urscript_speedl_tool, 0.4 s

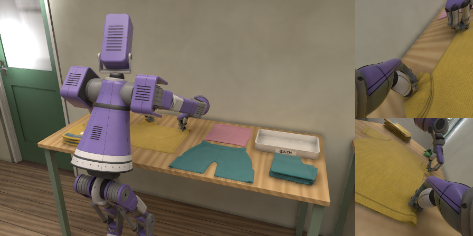R 27 861 1813, 0 100 0, -90 0 44, 0, tips 13 64 116, 21 46 124, 3 49 125, -12 47 122. L -205 860 1956, 0 100 0, -78 0 -62, 0, tips 17 -46 121, 22 -58 125, 3 -54 124, -12 -51 122. Base. Camera 879, -1 39 92, 100 1 0

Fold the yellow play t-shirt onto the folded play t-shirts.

speedl(in_tool([0.012, 0.000, -0.038, 0.00, 0.00, 0.00]), a=5) # right
rq_move(255) # right
set_thumb([0.000, 0.000, 0.000]) # right
set_index([0.000, 0.000, 0.000]) # right
set_middle([0.000, 0.000, 0.000]) # right
set_ring([0.000, 0.000, 0.000]) # right
speedl(in_tool([0.007, 0.015, -0.050, 0.00, 0.00, 0.00]), a=5) # left
rq_move(255) # left
set_thumb([0.000, 0.000, 0.000]) # left
set_index([0.000, 0.000, 0.000]) # left
set_middle([0.000, 0.000, 0.000]) # left
set_ring([0.000, 0.000, 0.000]) # left
set_base([0.000, 0.000, 0.000])
